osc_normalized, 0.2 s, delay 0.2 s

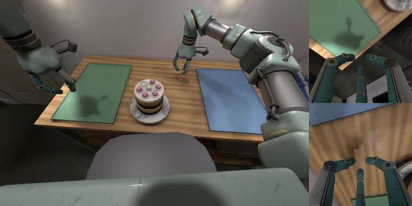R 619 -188 102, -1 0 -100, -64 77 1, 28, tips 0 -22 146, 19 11 147, -19 11 146. L 402 301 213, 0 0 -100, -35 -94 0, 32, tips 0 24 147, 21 -12 146, -21 -12 147. Base. Camera 99 -3 512, 58 -3 -81, -5 -100 0

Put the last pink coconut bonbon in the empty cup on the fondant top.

[0.004, -0.004, -0.053, 0.000, 0.000, 0.000, 0.60, 0.000, 0.000, 0.000, 0.000, 0.000, 0.000, 0.000, 0.000, 0.000, 0.000, 0.000, 0.000, 0.000, 0.000, 0.000, 0.56, 0.000, 0.000, 0.000, 0.000, 0.000, 0.000, 0.000, 0.000, 0.000, 0.000, 0.000, 0.000]
